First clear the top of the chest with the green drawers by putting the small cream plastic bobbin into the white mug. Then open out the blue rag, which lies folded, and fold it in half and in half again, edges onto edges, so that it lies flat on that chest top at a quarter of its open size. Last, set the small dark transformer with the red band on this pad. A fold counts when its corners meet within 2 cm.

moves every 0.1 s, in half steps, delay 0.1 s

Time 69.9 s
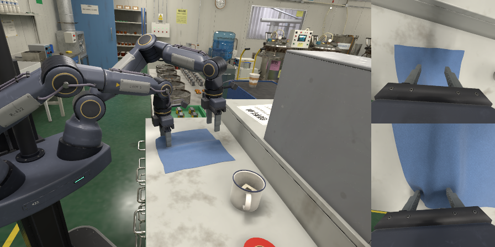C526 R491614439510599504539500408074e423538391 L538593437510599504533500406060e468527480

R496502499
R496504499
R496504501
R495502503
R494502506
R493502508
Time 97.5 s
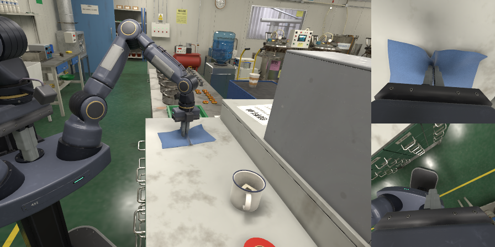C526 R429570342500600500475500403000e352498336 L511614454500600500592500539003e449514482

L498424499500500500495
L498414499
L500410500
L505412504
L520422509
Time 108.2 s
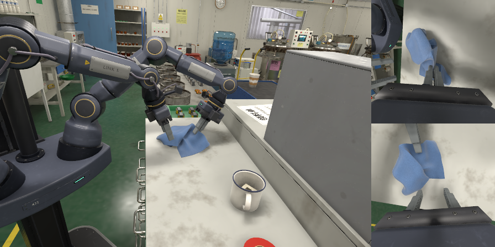C526 R495595420531594514540501408055e412516373 L521603440451585480578553533002e477527466

R518512495498504499500
R540524492498508499500
R556536489500510500500
R556538489501510498500
R549538491499508497500
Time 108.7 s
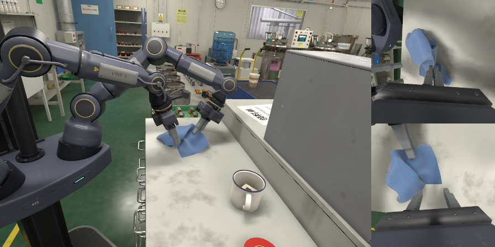C526 R504601418532594512534500406055e420525376 L521603441451585480578553533002e477527466

R538538493499508497500 L496498499
R521538499
R505536504
R495524515
R487512525
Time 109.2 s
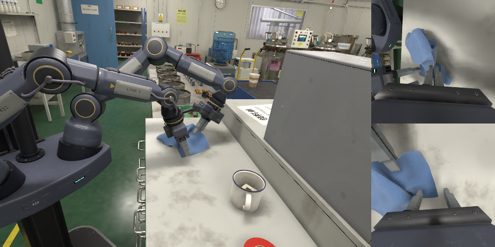C526 R511611418533594510530499405055e425533379 L521604440451585480578553533002e477527466

R486506529
R488506523
R493504515
hold
hold
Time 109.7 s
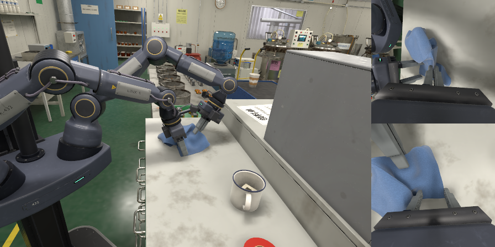C526 R510614424533594510530499405055e424534382 L521603440451585480578553533002e477527466

hold
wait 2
R494498506502500501500
R491498514
R492498512
hold
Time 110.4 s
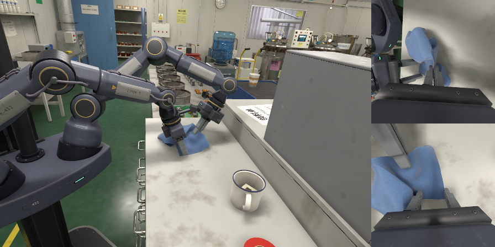C526 R509613426533594511530500405055e424534383 L521604440451585480578553533002e477527466

hold
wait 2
R498500499
R498502499
R498504499
R498506499499500502500
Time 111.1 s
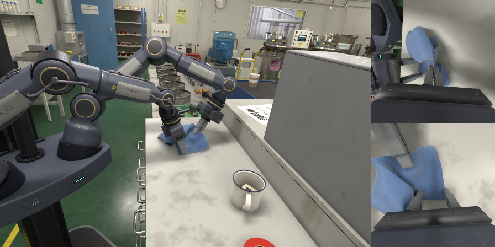C526 R509614426533594511530500405055e424534383 L521603440451585480578553533002e477527466

hold
hold
R498504499500500500490
R498504499500500500490
R500506500500500500490
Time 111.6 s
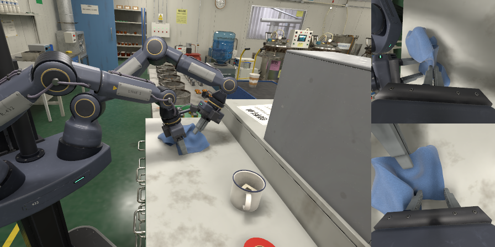C526 R509614426532594511530501405054e425535383 L521604440451585480578553533002e477527465

R498504499498500499490
R496504499498500499490
R496506499500500500490
R497506497500500500490
R497504497500500500490
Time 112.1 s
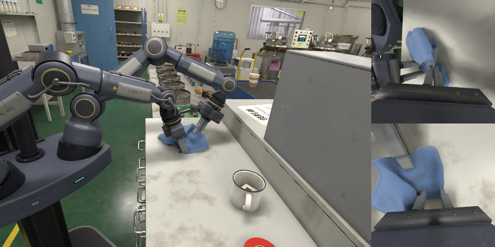C526 R509614426532594511530501405025e425535383 L521603440451585480578553533002e477527466

R496506499498500499490
R496506499498500499490
R497506497500500500490
hold
R497506497497500501491
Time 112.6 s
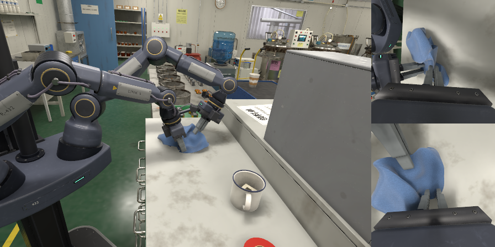C526 R509614426533594511530501405016e425534383 L521603440451585480578553533002e477527465

R496506499497500501492
R496506499
hold
R494506500
hold
hold
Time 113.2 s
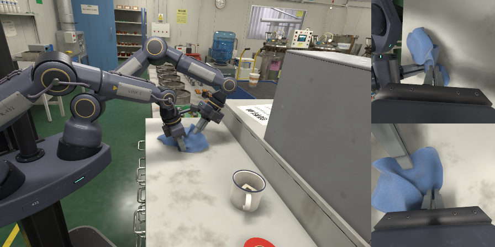C526 R509614426533594511530500405007e424535383 L521604440451585480578553533002e477527466

hold
R496496499 L498488499
R496484499 L498476499
R497464501500500500495 L500462500
R499446502501500498500 L503452503
R509438505501500496500 L513446506501500496500
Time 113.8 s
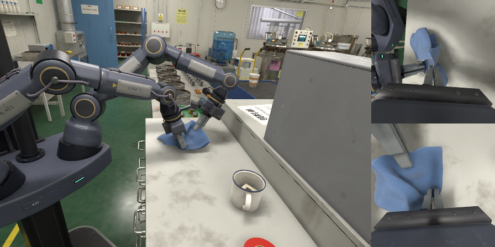C526 R510608426532594510530500405002e423533383 L522597441451585480578553533002e476526465

R518436508502500492500 L520444509502500492500
R525438513503500490500 L528442511504500489500
R529440514503500490500 L531442514504500487500
R531440514504500489500 L533442515504500487500
R530444512504500489500 L531446514506500489500
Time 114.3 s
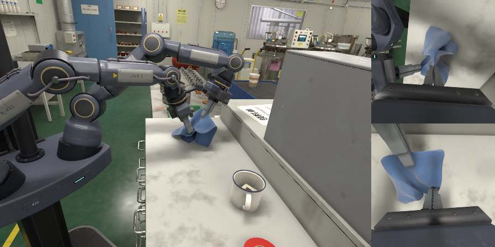C526 R516593429538591513530500405002e424534384 L529583444459589482582545535002e475524463

R526448511503500490500 L525452513506500489500
R520458509502500492500 L520460509503500490500
R511476506 L511476506
hold
hold
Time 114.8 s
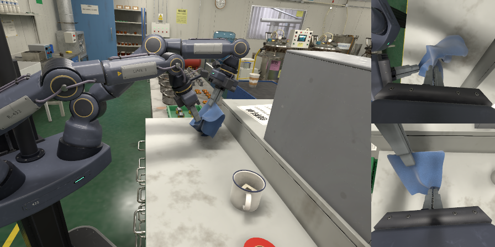C526 R522583431544589515530500405002e426540387 L535574447465592485585538536002e477526461

hold
hold
hold
R496498499
hold
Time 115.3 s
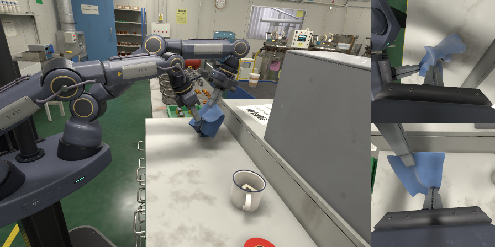C526 R522583431544589515530500405002e426540387 L535574446465592485585538536002e477526461

hold
hold
hold
hold
hold
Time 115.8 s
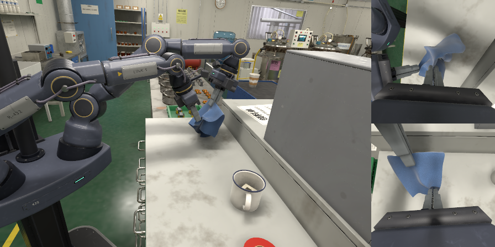C526 R522583431544589515530500405002e426540387 L535574446465592484585538536002e477526461

hold
hold
hold
hold
hold
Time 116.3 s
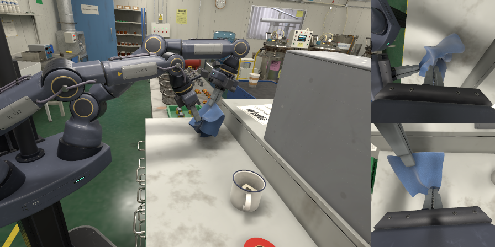C526 R522583431544589515530500405002e426540387 L535574446465592484585538536002e477526461

hold
hold
hold
hold
hold
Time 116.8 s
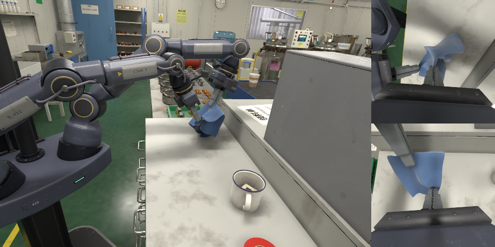C526 R522583431544589515530500405002e426540387 L535574446465592484585538536002e477526461

hold
hold
hold
hold
hold
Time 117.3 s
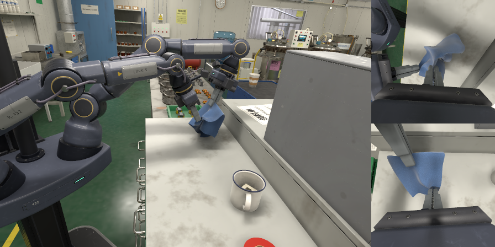C526 R522583431544589515530500405002e426540387 L535574446465592484585538536002e477526461

hold
hold
R479508487497500501500 L482516492503500497500
R459518476497500503500 L465536486504500493500
R445524469498500506500 L453544483505500491500
R441530468498500508500 L449544481503500490500
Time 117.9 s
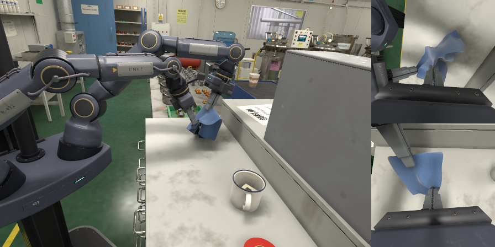C526 R517586428543589513530500405002e423533384 L531579444468594487586535537002e473522462

R445534467498500508500 L452544480502500492500
R445536469497500510500 L452544480502500492500
R449532475497500510500 L454538481505500491500
R454530479498500508500 L455536483504500493500
R459526482498500506500 L461534485502500494500
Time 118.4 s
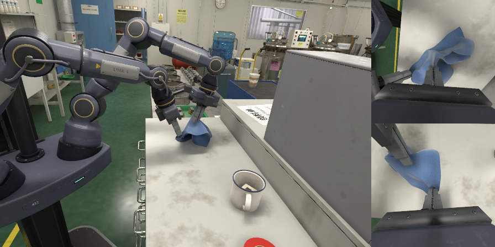C526 R503596420536593511531500405002e415521377 L518592439475596490589527538002e460512464

R463528484498500506500 L465534486502500494500
R463528486498500506500 L465534486502500494500
R463526486498500506500 L463534486502500494500
R466522487498500506500 L466532487502500494500
R470522488 L470526488502500494500
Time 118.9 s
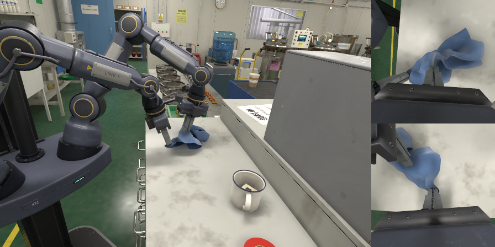C526 R495603417532594510531500405002e413518375 L510601436479597492590522538002e456509464

R482514492499500502500 L482516492
R490504497499500502500
hold
hold
hold
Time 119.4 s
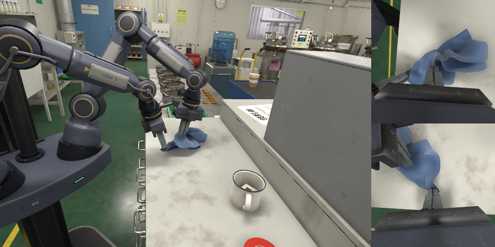C526 R492605416530595509531500405002e412517374 L507604434481598492590521538002e454508464

L496498499500500500540
L496498499500500500540
L498498499500500500540
L497498501500500500540
L496498501500500500536
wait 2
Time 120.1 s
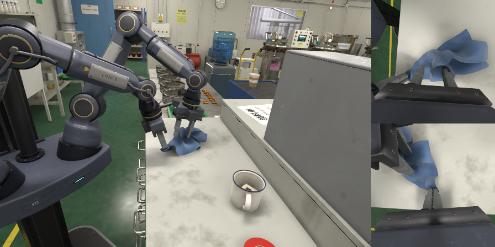C526 R492605416530595509531500405002e412517374 L507604434481598492590521538058e454508464

L498498499
hold
hold
R496498499
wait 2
L502474501501500498500
L506454506501498498500
L508452515504486495500
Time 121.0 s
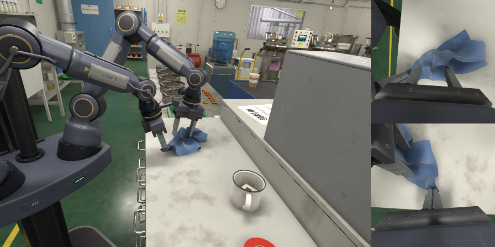C526 R492605415530595509531500405002e412517374 L508599435482598492590520539058e452507464

L505468525506472494500
L502482532507462492500
R498498499 L501492536509456490500
L502500539510452489500
L502506539510452489500
